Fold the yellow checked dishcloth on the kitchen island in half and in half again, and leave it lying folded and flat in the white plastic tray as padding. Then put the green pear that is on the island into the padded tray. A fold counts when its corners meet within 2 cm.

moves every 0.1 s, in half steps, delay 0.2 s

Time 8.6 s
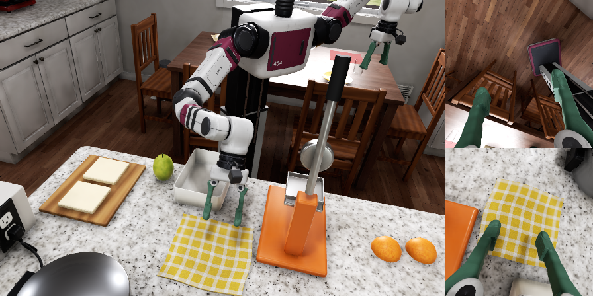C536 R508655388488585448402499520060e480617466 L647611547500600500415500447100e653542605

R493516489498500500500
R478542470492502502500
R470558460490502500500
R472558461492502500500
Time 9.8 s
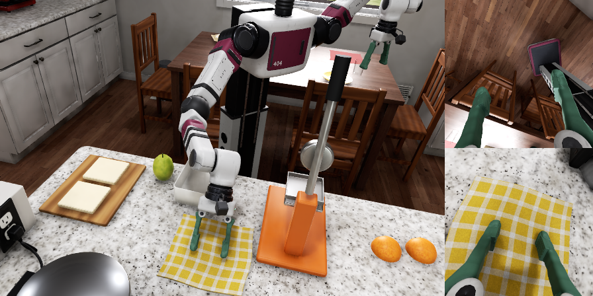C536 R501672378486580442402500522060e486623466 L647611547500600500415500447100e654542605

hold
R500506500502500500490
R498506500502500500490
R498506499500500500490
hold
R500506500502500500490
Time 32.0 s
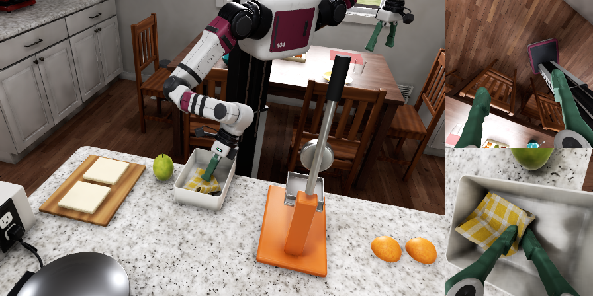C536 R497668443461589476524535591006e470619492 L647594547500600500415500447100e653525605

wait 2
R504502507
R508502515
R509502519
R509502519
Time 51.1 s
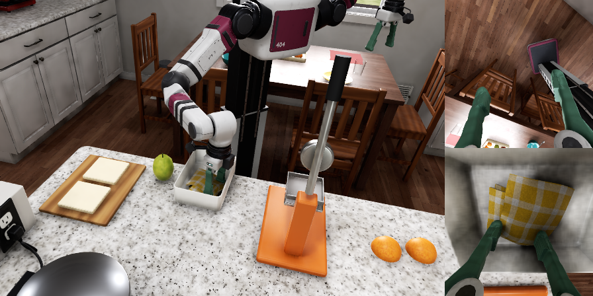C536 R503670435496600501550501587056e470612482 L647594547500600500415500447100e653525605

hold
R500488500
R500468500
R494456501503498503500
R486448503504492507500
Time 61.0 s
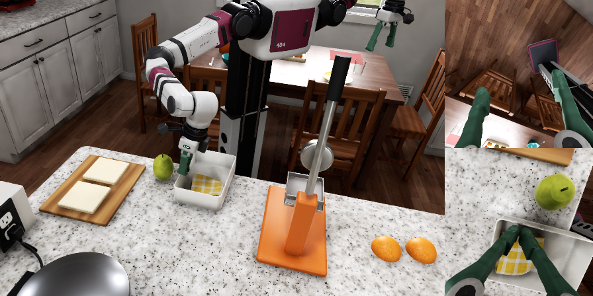C536 R481656432480598493525512596002e458593484 L647594547500600500415500447100e653525605

R501562496
R498558499
R500546498
R498532500
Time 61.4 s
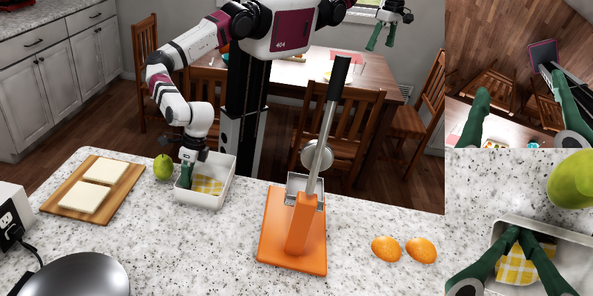C536 R481667431483598487525517595002e459600487 L647594547500600500415500447100e653525605

R498520500
R500510500
R501502498
R502500493
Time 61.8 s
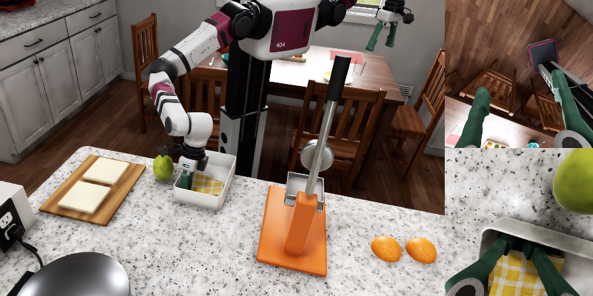C536 R481672431483598487525517595002e461604488 L647594547500600500415500447100e653525605

R504502491
R504502489
R504500489
R502500491
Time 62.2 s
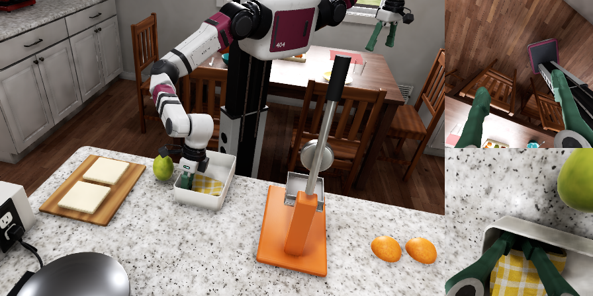C536 R482672429483598487525517595002e462605487 L647594547500600500415500447100e653525605

R502500493
R501500496
R500496498
R498486500
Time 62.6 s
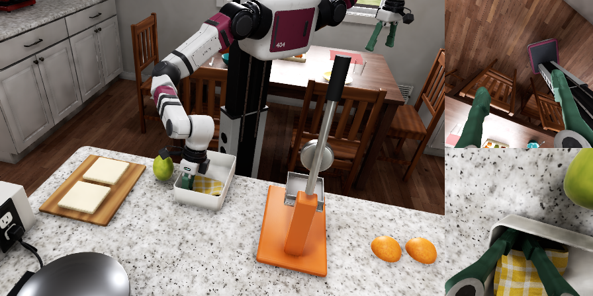C536 R482672428483598487525517595002e463606486 L647594547500600500415500447100e653525605

R497472505
R496452509
R497436513502500501500
R495436522510502506500
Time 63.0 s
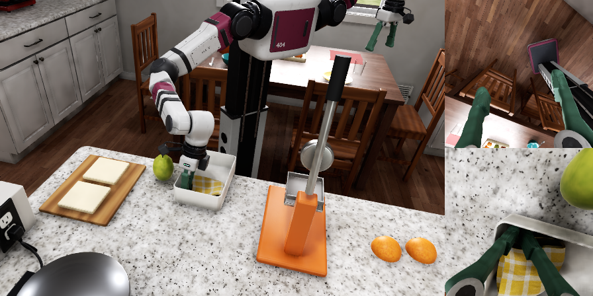C536 R482666428483598486525518595002e460600486 L647594547500600500415500447100e653525605

R493444532521502509500
R491462539528502512500
R491480539528502514500
R493494524519502510500
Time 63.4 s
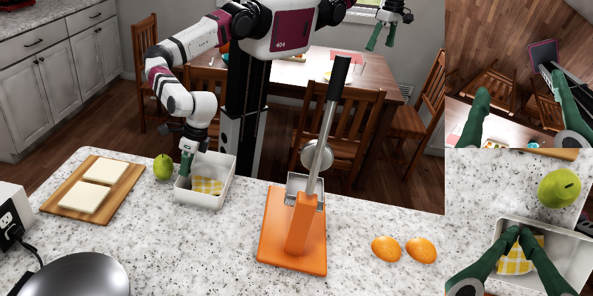C536 R480654435477597499525507596002e458592483 L647594547500600500415500447100e653525605

hold
hold
hold
R506504484486498495500
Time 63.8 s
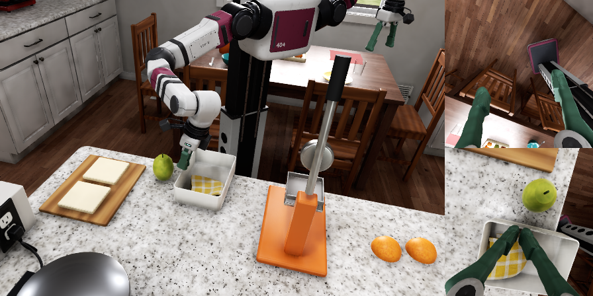C536 R479653438473596507526500597002e460594482 L647594547500600500415500447100e653525605

R511510469472498488500
R512520466468498487500
R513532468471498489500
R507550478482498492500
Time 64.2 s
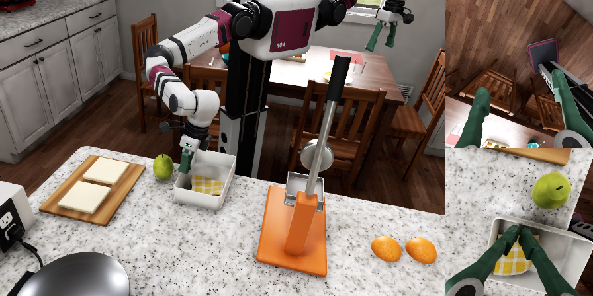C536 R481656433479597491525514596002e457592484 L647594547500600500415500447100e653525605

R502564489
R501558496
R501544498
R500530500
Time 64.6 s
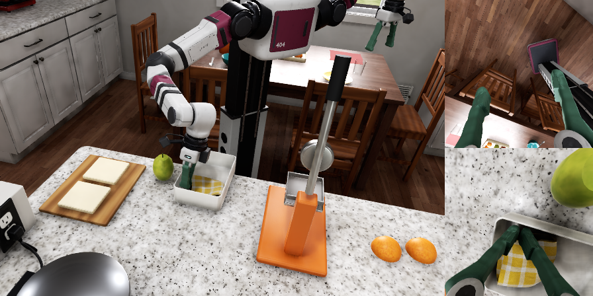C536 R482668430482597484525520595002e459601487 L647594547500600500415500447100e653525605

R500518500
R500508500
R500504498
R499504494
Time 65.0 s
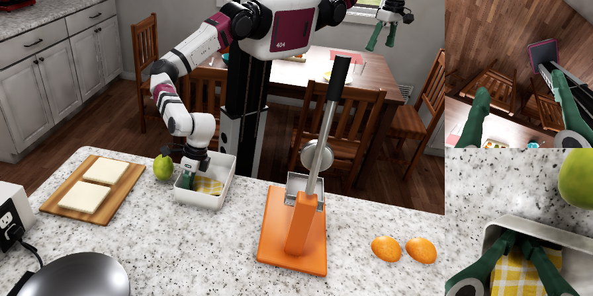C536 R482672430482597483525521595002e461605488 L647594547500600500415500447100e653525605

R500502490
R500502490
R500502490
hold
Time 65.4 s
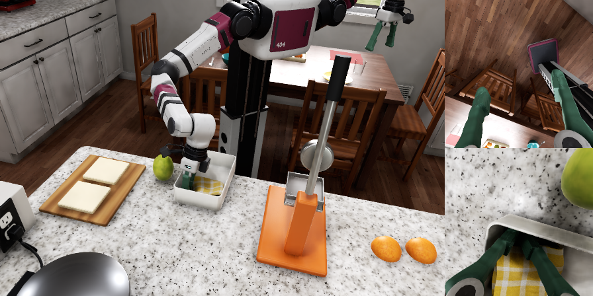C536 R482672428482597483525521595002e462605487 L647594547500600500415500447100e653525605

R499502496
R500498498
R498492499
R496480501
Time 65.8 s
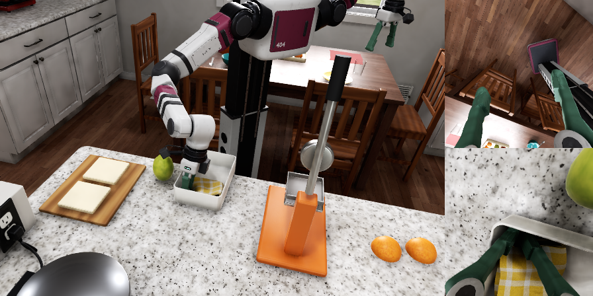C536 R482672427482597483525521595002e462605486 L647594547500600500415500447100e653525605

R497464505
R498448511
R500438518
R496440528512502505500
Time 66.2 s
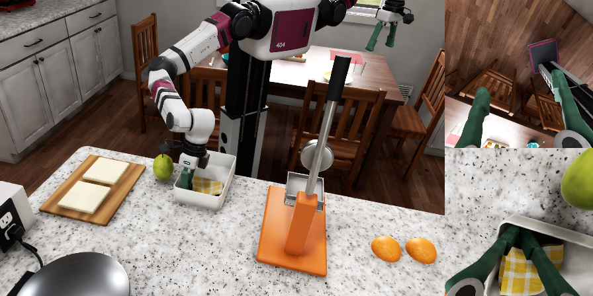C536 R482665428482597483525521595002e459599486 L647594547500600500415500447100e653525605

R492452535525502510500
R490468537534502512500
R490484535534504512500
R495494522520502507500
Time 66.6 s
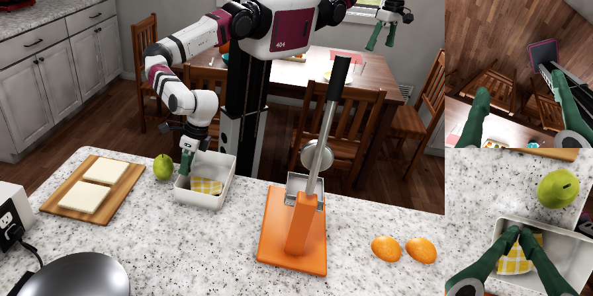C536 R480654435476597498525508596002e458592483 L647594547500600500415500447100e653525605

hold
hold
hold
R517504477487498491500
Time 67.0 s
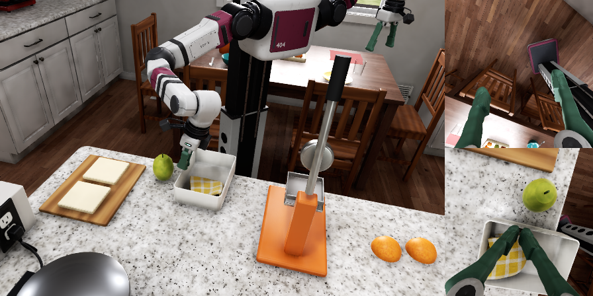C536 R480653438473596507526500597002e459594482 L647594547500600500415500447100e653525605

R534510455473498482500
R541518447468498479500
R539528449470498478500
R530544462480498486500
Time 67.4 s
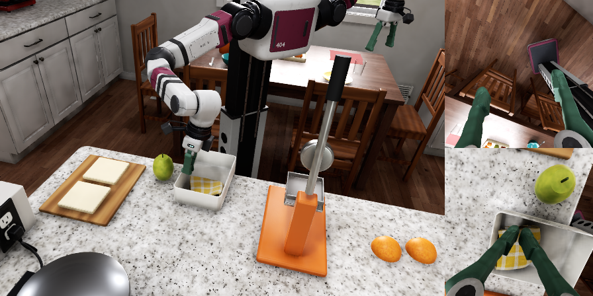C536 R485655430483598491525513596002e459594483 L647594547500600500415500447100e653525605

R517556477
R507554488
R501544496
R500528500
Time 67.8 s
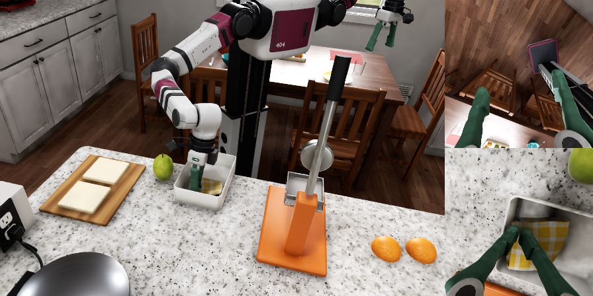C536 R490666425489598483526519595002e463604483 L647594547500600500415500447100e653525605

R500516502
R499510502
R499506502
R497504505
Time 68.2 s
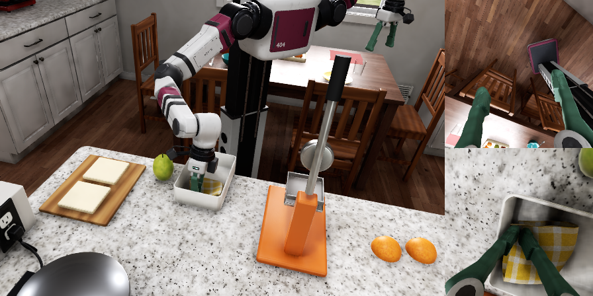C536 R490670425489598483525520595002e465606484 L647594547500600500415500447100e653525605

R496504507
R494504510
R494504510
R496500507
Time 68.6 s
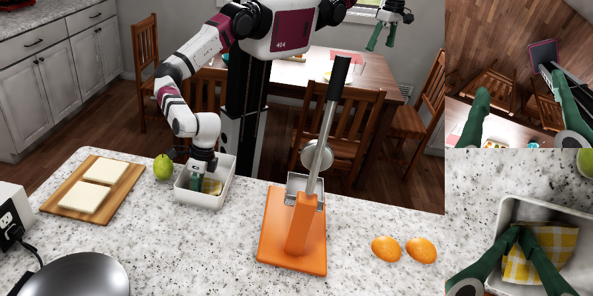C536 R489670426489598482525520595002e464606485 L647595547500600500415500447100e653525605

R497494505
R497480503
R497464503
R494448508
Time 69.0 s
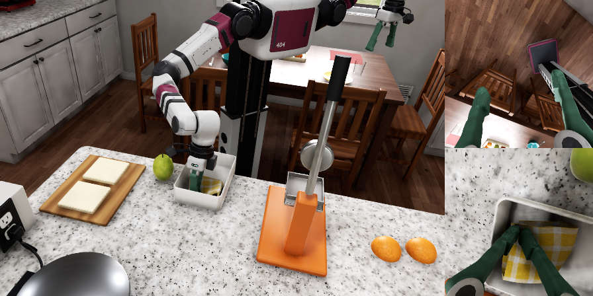C536 R489668427489598483526520595002e462604485 L647594547500600500415500447100e653525605

R488442517502500501500
R478450530514500509500
R470464538527502516500
R467478541532504521500
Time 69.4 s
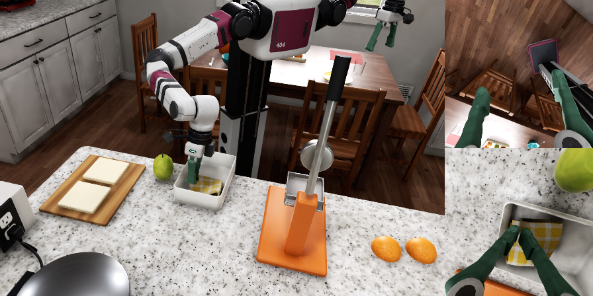C536 R486657431486598487525516595002e458594485 L647594547500600500415500447100e653525605

R468488538530504522500
R481494523520502514500
hold
R499498502
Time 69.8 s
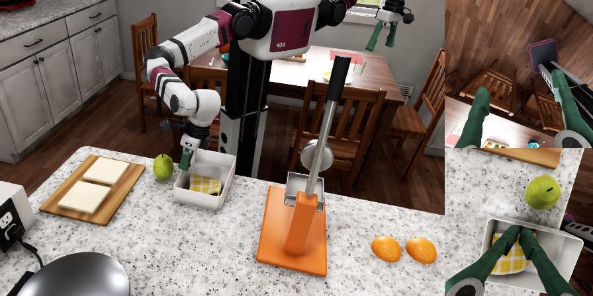C536 R480653438473596506526501597002e459594482 L647594547500600500415500447100e653525605

hold
R500500500501500498530
R505502497506506490500
R513504495510512481500
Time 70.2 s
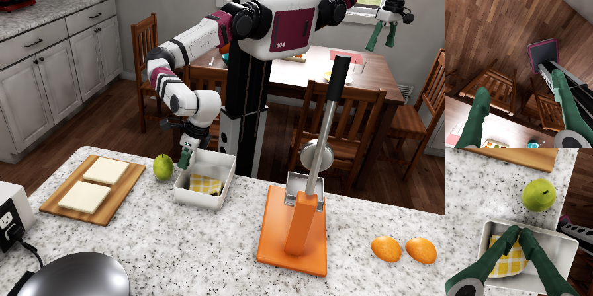C536 R479653438474596507526500597002e459594482 L647594547500600500415500447100e653525605

R515510494513514476500
R517518494513512476500
R516530496513512476500
R509540496511512479500
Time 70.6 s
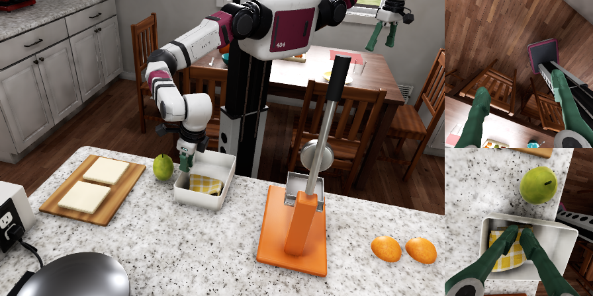C536 R483655437490598518534486593013e462596480 L647594547500600500415500447100e653525605

R503550497507508486500
R500554500
R498546500
R498534500
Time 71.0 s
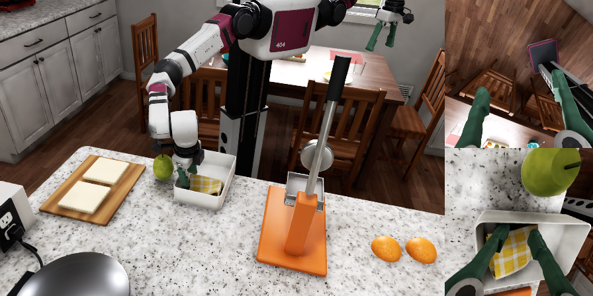C536 R484666436503597524537477590032e466603480 L647594547500600500415500447100e653525605

R500522500
R500512500
R500506500
hold
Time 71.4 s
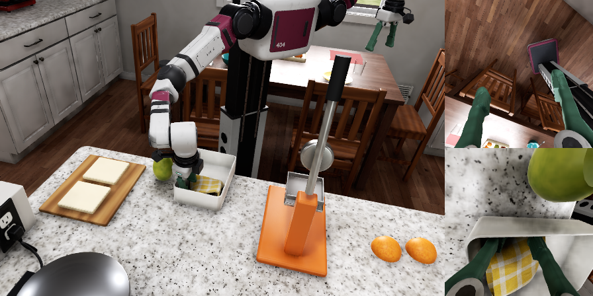C536 R484671436502597524537477590032e468606480 L647594547500600500415500447100e653525605

hold
hold
R500502500500500500510
hold
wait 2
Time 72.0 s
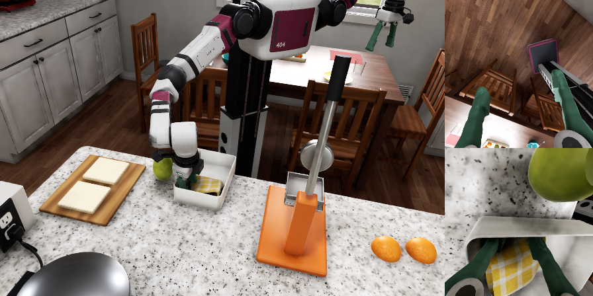C536 R484671437502597523537478590032e468606480 L647594547500600500415500447100e653525605

hold
R498504500
hold
hold
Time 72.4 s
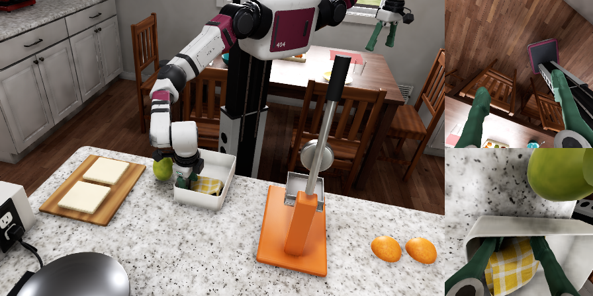C536 R484671437502597523537478590041e468606480 L647595547500600500415500447100e653525605

R498500499
R498494500
R500476500
R500452500
R500440500499498506500
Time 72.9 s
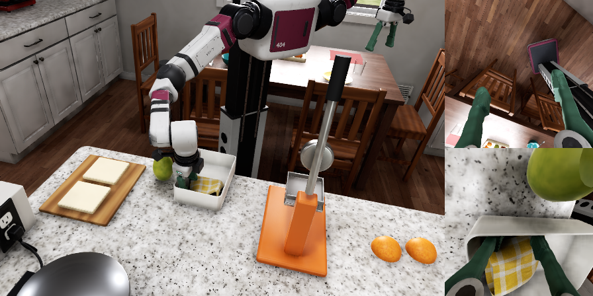C536 R484669436502597523537478590042e466604480 L647594547500600500415500447100e653525605

R498438500494492516500
R494448501489488521500
R485466506487486524500
R479482505487486524500
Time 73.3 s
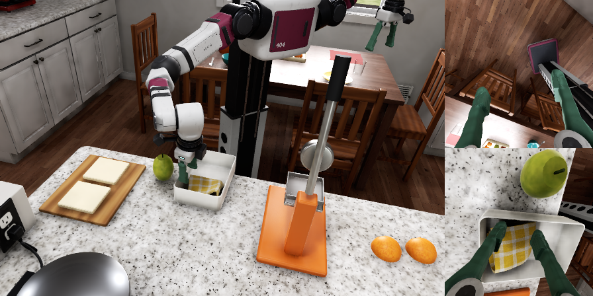C536 R483656437491598518534486593042e462597480 L647594547500600500415500447100e653525605

R482490502487486524500
R488496501490490517500
R496498501496496507500
hold
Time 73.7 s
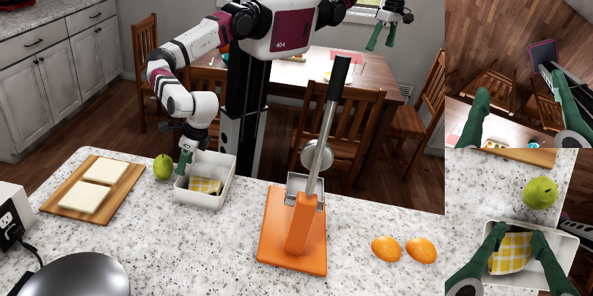C536 R479653437474596507526500597042e460594482 L647594547500600500415500447100e653525605

hold
hold
R496498499500500500540
R494496499500500498540
R494496499500500498540
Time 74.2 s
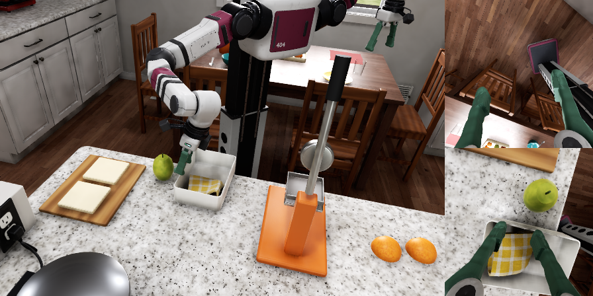C536 R479653437473596507526500597042e460594482 L647594547500600500415500447100e653525605

R494496499500500498540
R493496498500500498540
R495496497500500498540
R495496497500500498532
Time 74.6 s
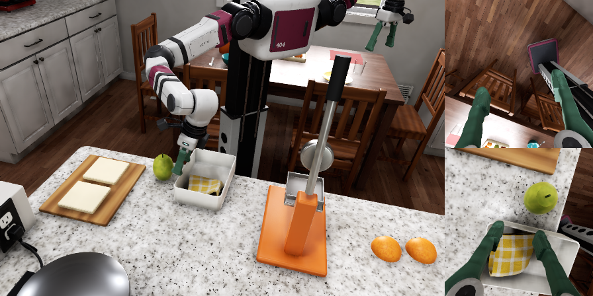C536 R478652437474596506526501597058e458592482 L647594547500600500415500447100e653525605

R494496499500500498500
R496496499500500498500
hold
R500500500
